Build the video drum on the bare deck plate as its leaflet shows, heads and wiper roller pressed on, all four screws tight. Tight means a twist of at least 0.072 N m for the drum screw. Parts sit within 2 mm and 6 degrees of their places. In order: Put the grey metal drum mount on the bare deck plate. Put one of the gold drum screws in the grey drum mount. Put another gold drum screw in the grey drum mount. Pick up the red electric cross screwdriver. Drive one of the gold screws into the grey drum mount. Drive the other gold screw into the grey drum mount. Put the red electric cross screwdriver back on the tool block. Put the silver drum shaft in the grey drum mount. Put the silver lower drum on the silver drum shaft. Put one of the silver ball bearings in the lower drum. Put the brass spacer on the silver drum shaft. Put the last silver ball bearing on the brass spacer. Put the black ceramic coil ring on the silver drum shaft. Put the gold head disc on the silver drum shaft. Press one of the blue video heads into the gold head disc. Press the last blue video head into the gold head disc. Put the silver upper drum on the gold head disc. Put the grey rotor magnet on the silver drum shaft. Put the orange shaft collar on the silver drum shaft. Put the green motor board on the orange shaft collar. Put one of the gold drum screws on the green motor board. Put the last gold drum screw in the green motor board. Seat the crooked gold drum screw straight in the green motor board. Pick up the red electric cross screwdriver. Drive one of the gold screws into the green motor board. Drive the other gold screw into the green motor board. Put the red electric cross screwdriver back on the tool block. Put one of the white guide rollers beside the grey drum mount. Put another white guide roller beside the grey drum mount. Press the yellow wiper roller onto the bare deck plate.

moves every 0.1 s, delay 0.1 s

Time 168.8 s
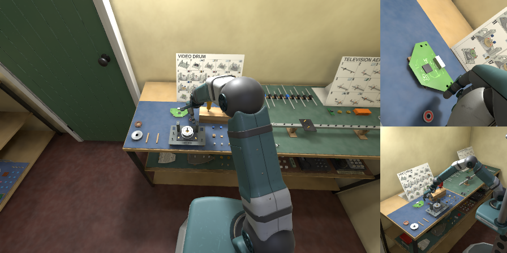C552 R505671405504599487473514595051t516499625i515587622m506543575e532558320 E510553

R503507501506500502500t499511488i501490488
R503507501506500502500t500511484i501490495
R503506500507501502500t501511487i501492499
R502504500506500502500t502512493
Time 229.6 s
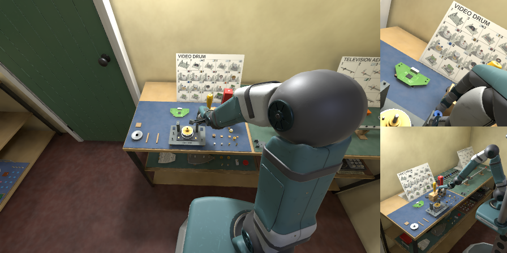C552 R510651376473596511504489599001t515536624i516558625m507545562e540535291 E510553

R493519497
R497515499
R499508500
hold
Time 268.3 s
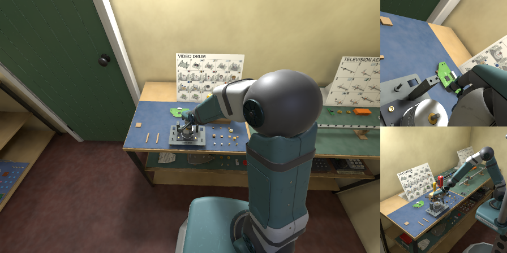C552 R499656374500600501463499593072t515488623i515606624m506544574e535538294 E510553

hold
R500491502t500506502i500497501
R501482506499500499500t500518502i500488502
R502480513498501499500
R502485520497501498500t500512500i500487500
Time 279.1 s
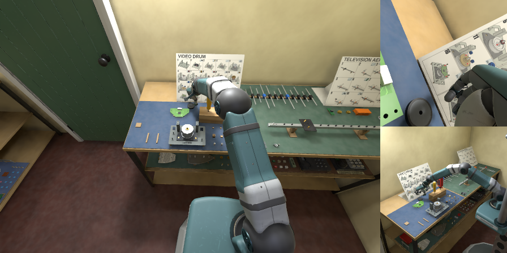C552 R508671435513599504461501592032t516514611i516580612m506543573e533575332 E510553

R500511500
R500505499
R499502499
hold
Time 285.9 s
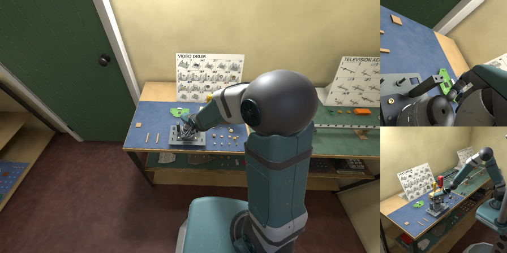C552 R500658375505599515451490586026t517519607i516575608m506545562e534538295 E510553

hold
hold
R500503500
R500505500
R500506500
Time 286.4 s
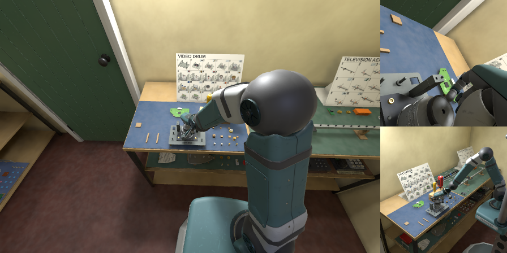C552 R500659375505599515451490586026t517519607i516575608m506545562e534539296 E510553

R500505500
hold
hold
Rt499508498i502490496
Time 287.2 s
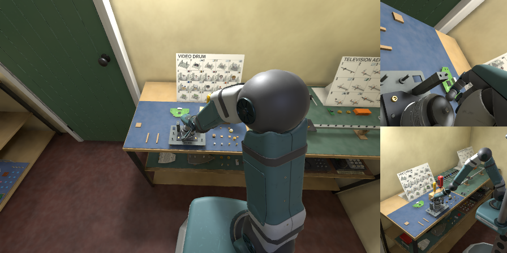C552 R500661375505599515451490586027t516519607i516575608m506545562e534539297 E510553

Rt500497501i499504500
R501500500t500496503i499504502
Rt500497502
Rt500498501m500499503
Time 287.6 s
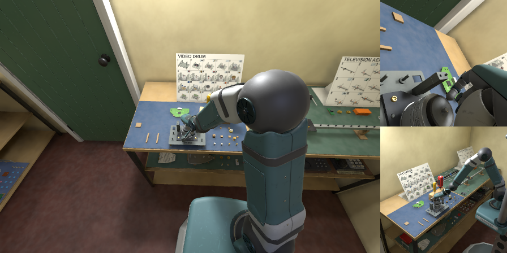C552 R500661375505599515451490586031t516516608i516579609m506545562e534539297 E510553

hold
R500500500t500498501
R500494500t500498501
R500487500t500498501
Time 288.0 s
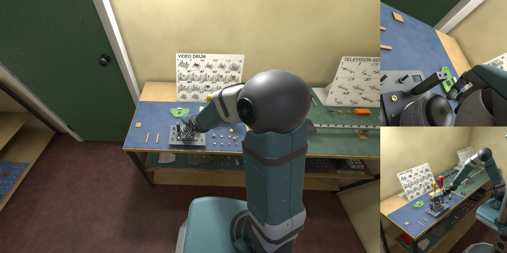C552 R500661375505599514451490586032t516515609i515580610m506544565e534539297 E510553

R500482499m500500502
R500482499t500500499m500500505
R500488500m500500506
Rm500500506
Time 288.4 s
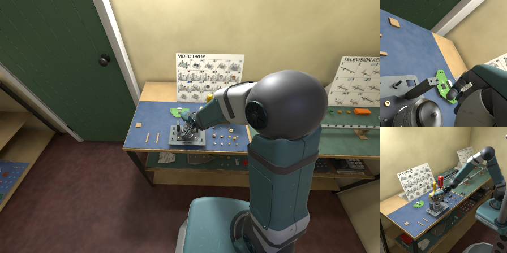C552 R500654375505599515451490586033t516514609i515580610m506544569e536536292 E510553

hold
hold
Rt500500501i500501502m500500501
Rt501496508i499506509
Rt502488514i499516514
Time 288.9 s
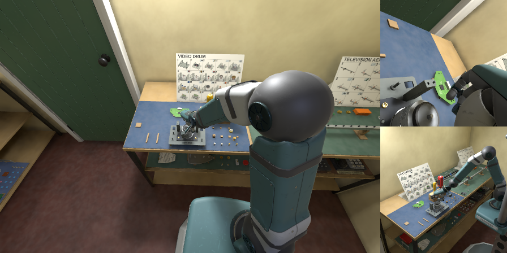C552 R500653375505599515451490586034t516514609i515581611m506544574e536536292 E510553

Rt498480513i500521511
Rt499480506i501516504
Ri501508500
Rt500494499
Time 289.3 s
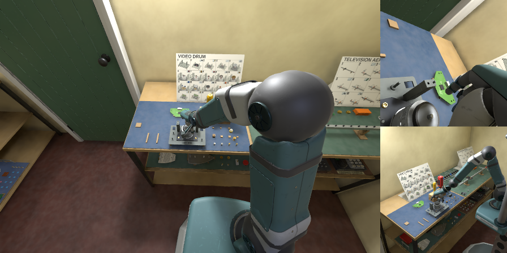C552 R500653375505599515451490586067t515492624i515604624m506544574e536536292 E510553

hold
hold
Rt500499500
hold
R500498502t500515502i500485502
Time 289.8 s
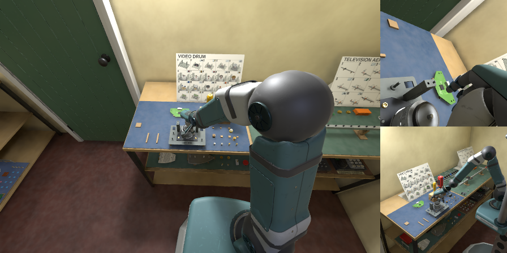C552 R500653375505599515451490586072t515487623i515606624m506544574e536536292 E510553

R500493506499500499500t500512502i500482502
R501490512498501499500t500513501i500485501
R502492518497501498500t500509500i500489500
R502496521496501498500t500508500i500489500
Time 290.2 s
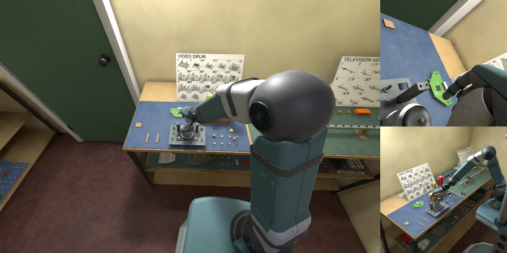C552 R500650380507599512451493587046t515504625i515586626m506544574e536537293 E510553

R502499523495502498500t500509500i500489500
R503500523496502498500t500509500i500489500
R503501523496501498500t500508500i500487500
R503502522496501498500t500508500i501487500
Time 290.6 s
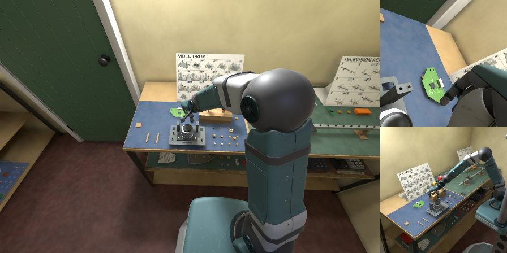C552 R501650389510599505453501588028t515514625i515571626m506544574e535540299 E510553

R503503523496501498500t500509500i501486500
R503503523496501498500t500511499i500493499
R502503522496501498500t500513499i500495499
R502504522496500498500t500513500i500498500
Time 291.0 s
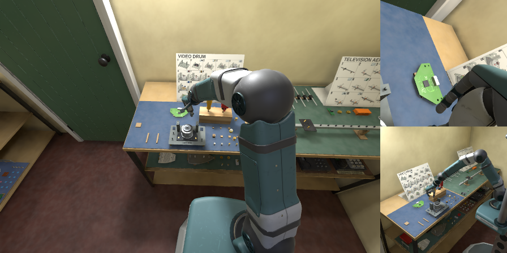C552 R502652398513599498455508589010t515526624i516559625m506544574e534546307 E510553

R502505522496500498500t500504500i500499500
R503505522496500498500t501510497i502487496m500500499
R503505522496500498500t500503499i500498499m500500501
R503505522497500498500t501512496i502490496m500500498
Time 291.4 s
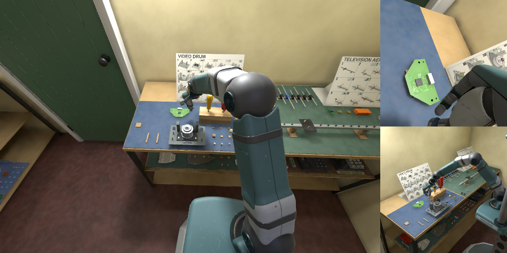C552 R503654408517598491455515588000t516537623i517551623m506544574e532553315 E510553

R502506522497500498500t502519493i503485493m500500497
R502506522496500498500t502520492i504482492
R502507522496500498500t499495502i499507503m500500502
R502507522496500498500t499496501i499506502
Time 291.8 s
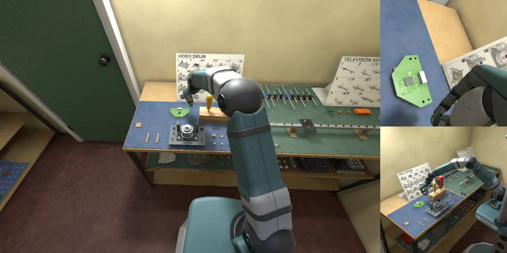C552 R504656417519597485456522587000t516540623i517551624m506544572e532562323 E510553

R503508521496499498500t499495502i499508502
R503509521497499498500
R502511521497499498500t500499501i500502501
R501511519497499499500
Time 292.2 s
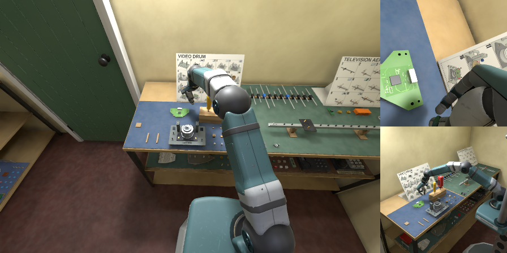C552 R505660426522595480455528585001t515535624i516558626m506544574e531575332 E510553

R501511513498499499500i500499500
R501509507
R501504503500500500500t500501500
hold
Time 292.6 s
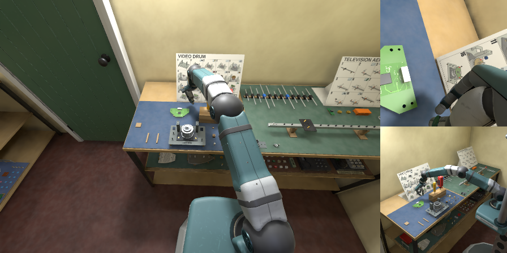C552 R506664430524595478455531584000t515536625i516557626m506544574e530584335 E510553

hold
R507502500499502500500
R515504500498504500500
R522506500497506500500
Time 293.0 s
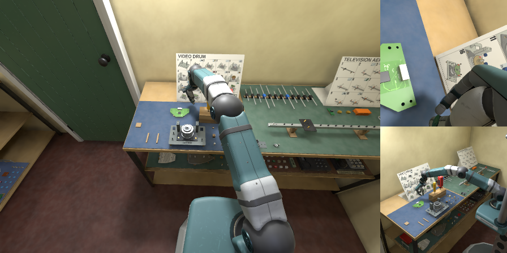C552 R509665430523594476458532585000t515536625i516557626m506544574e532584336 E510553

R524506500496507500500
R524506500496507500500
R525506500496508500500
R526506500497508501500
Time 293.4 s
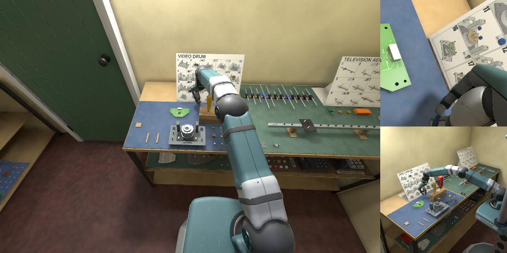C552 R519667429519593468467537587000t515536625i516557626m506544574e536586337 E510553

R528506500497509501500
R531503500497508500500
R534501500497508500500
R535500499498508500500
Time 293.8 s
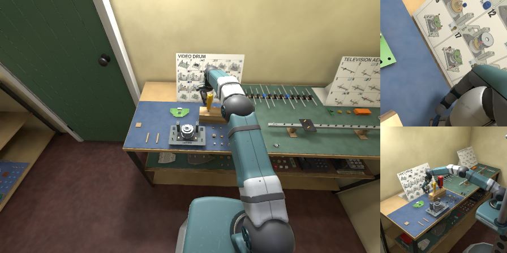C552 R532669429514591462478540589000t515536625i516557626m506544574e542587338 E510553

R533500499498508500500
R527499500499506500500
R519500500499504500500
R511500500
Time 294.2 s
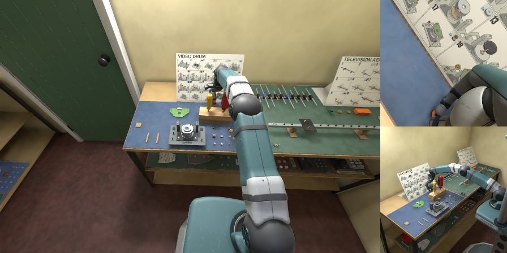C552 R543669428510591459486542590000t515536625i516557626m506544574e548587339 E510553

R504500500500501500500
hold
hold
R501507499
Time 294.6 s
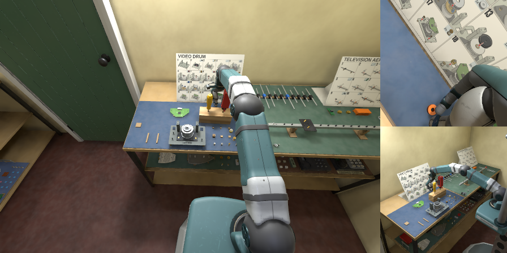C552 R544669428510591459486542590000t515536625i516557626m506544574e548587339 E510553

R501513499
R500513500
R500509500
R500505500
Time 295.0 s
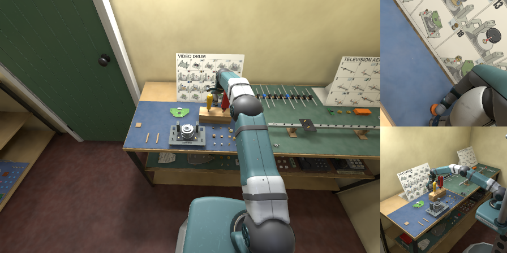C552 R544673428510591459486542590000t515536625i516557626m506544574e548589339 E510553

R499503500
hold
hold
Ri499503501
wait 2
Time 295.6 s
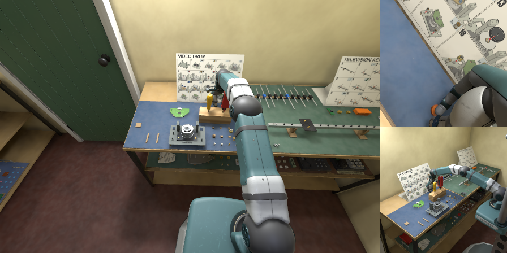C552 R544674428510591459486542590000t515536625i516556625m506544574e548589339 E510553

R499502500
R497502500500499500500i499504501
R491502500500498500500
R484502500500496500500i499505501
R480502500501495500500i499506501
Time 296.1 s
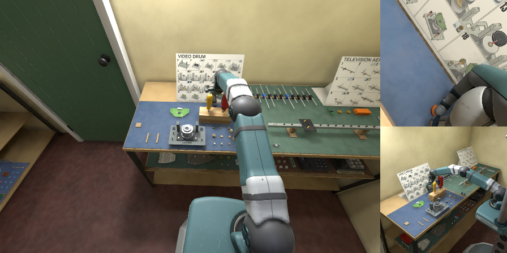C552 R540674429511591460484542589000t515536625i516555625m506544574e546590340 E510553

R479502500501495500500
R479502500501495500500
R479502500501495500500i499506501
R479502500501495500500
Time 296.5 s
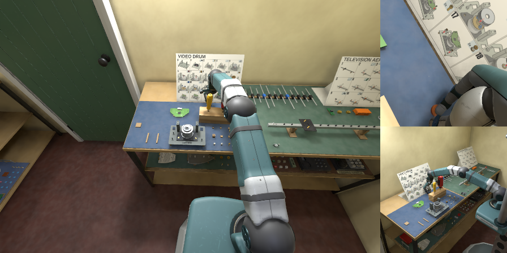C552 R532674429514592462477540589000t515536625i516556625m506544574e542589339 E510553

R479502500501495500500i499506501
R480502500501495500500
R481502500501495500500
R482502499502495500500i499506502
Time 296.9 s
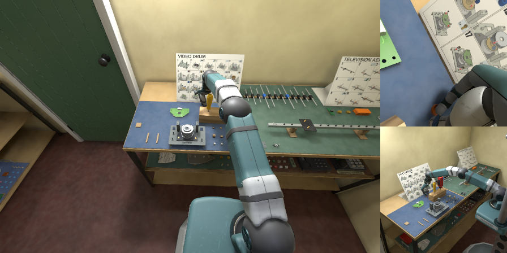C552 R524674429517592465471539588000t515536625i516557625m506544574e538590339 E510553

R483502499502495500500
R484502499502495500500
R484503500502495500500
R484503500502495500500
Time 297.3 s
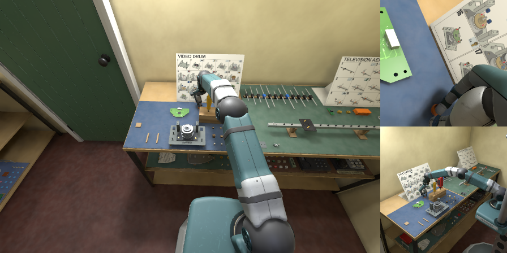C552 R518674430520593470465536587000t515536625i516558625m506544574e535589338 E510553

R484503499502495500500
R483503499502496500500
R483503499502496500500
R484503500502496500500
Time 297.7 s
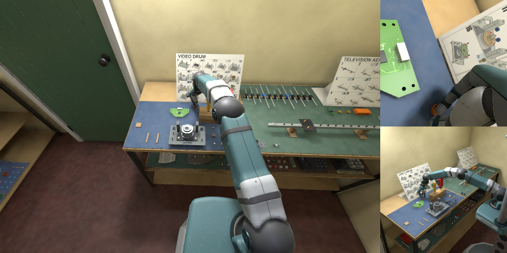C552 R511674430522594475460533585000t515536625i516558625m506544574e532589338 E510553

R485503500502496500500
R487503499501496500500
R491502499
R495503499500499500500
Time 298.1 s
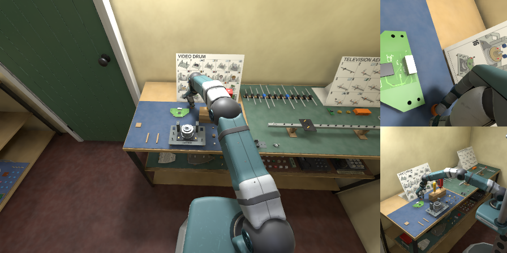C552 R506674430524595478455531584000t515536625i516558625m506544574e530589337 E510553

hold
Ri499505502
hold
R501503500
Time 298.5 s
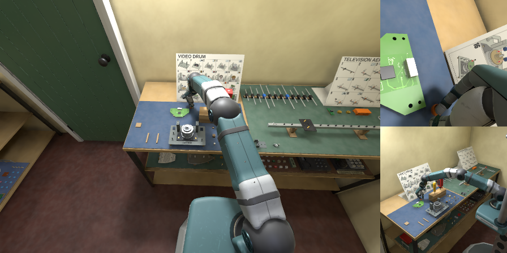C552 R506674430524595478455530584000t515536625i516557626m506544574e530589337 E510553

Ri499505501
R501502499
R500498499
R500492500
R500487500i500503500
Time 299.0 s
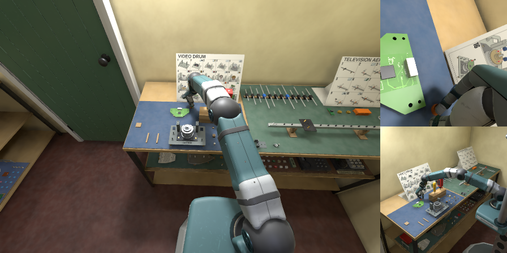C552 R506673430524595478455531584001t515536625i515561627m506544574e530588337 E510553

R501485500i500497499
R500491500i501496499
hold
hold
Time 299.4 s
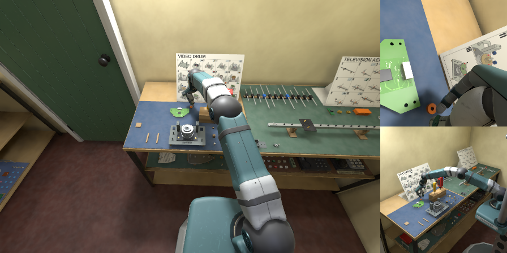C552 R506669430524595478455531584000t515536625i516559626m506544574e530586336 E510553

hold
hold
Rt500494501i499508501
Rt500479503i498524503
Rt500463501i499538500
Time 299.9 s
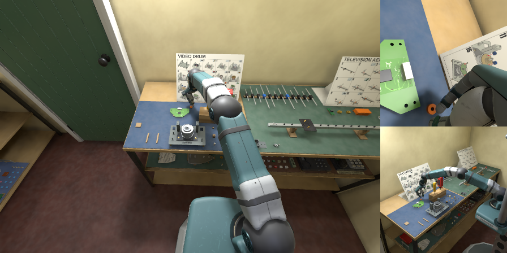C552 R506669430524595478455531584012t515529626i515568628m506544574e530586336 E510553

Rt500460497i500537496
Rt500471496
Ri501511497
hold
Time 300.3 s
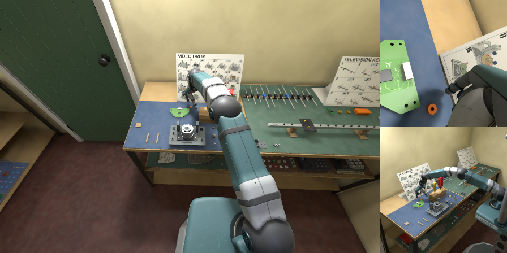C552 R506669430524595478455531584069t515490623i515604624m506544574e530586336 E510553

hold
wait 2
R500500500502501501500t500512502i499494502
R500501500505502502500t501516500i500489502
R501502500507503503500t501515497i500488501
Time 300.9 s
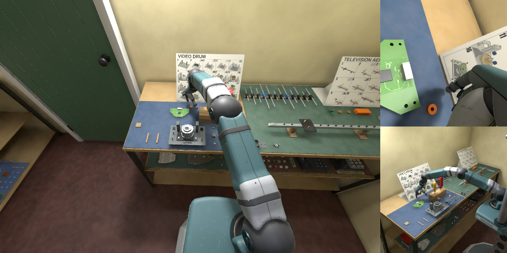C552 R506669430523595480456529585064t515494624i515602625m506544574e531584335 E510553

R503504500508503503500t500511492i500489497
R503505501508502503500t500512484i500491491
R503506502508502503500t501511486i501487483
R503507502507502503500t501511490i501489485
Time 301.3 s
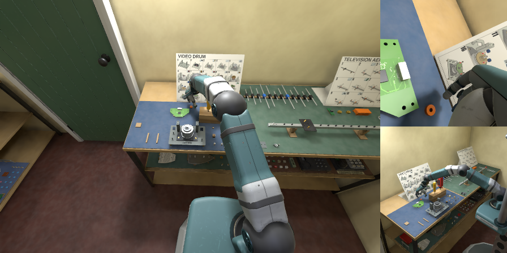C552 R507671431518598490458517589036t516513613i515585620m506544574e532578333 E510553

R503506501508502503500t501510496i501490491
R504506501508502503500t500506499i501491498
R504505501508501502500t500502500i500495500
R501503501507501502500i501496500
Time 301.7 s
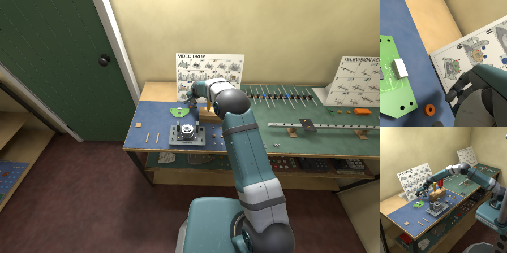C552 R508674432514599501460505592019t517523606i517571608m506544574e533575332 E510553

R500501499505501502500i500498500
Rt500502500
R500500500501500500500t500502499i500497499
Rt500502500i500499500
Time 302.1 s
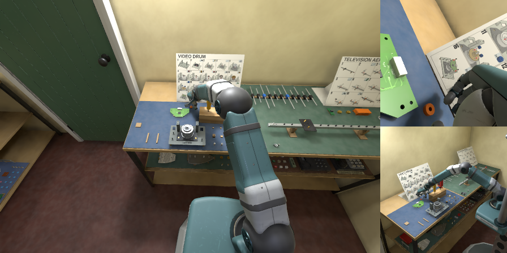C552 R508674432512599507461498592017t517524607i517568608m506544574e533574331 E510553

Rt500502499i500497499m500500499
Rt500501500i500501500m499500500
R498504500
R496508501500499500500m500500501
R495510502
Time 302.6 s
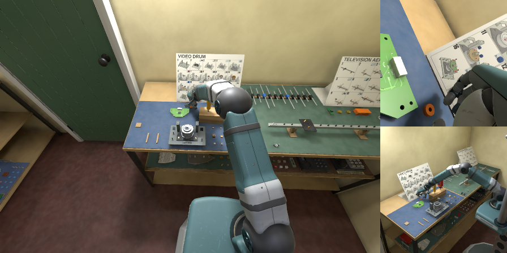C552 R507675432512599507461498592015t517526606i517568607m506544574e532575332 E510553

R496509502
R498509500
R499509500
R500508500
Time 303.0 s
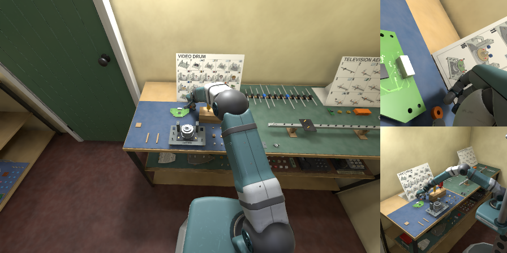C552 R506679432512599507460498592015t517526606i517568607m506544574e532578333 E510553

R500505500
hold
hold
Rt501505501i500496501
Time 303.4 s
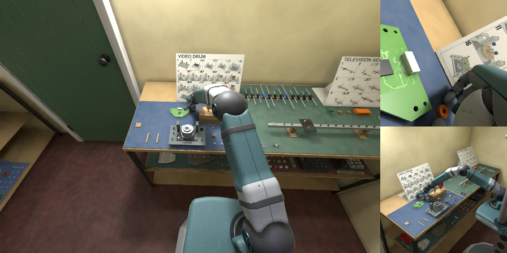C552 R506681433512599507460498592015t517526606i517568607m506544574e531579333 E510553

hold
Rt501504500i501496500
Ri500495500
Rt500501500i500495500
